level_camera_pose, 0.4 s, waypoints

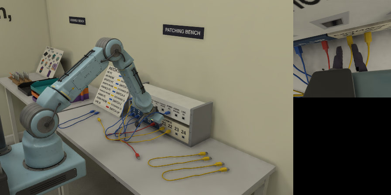R 57 624 1341, 42 83 37, 66 1 -76, 22. Base. Camera 1446, 0 33 94, 100 0 0
R514656585542583537566501424022 B500500500

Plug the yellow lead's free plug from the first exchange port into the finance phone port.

R505643594540583539569500427022
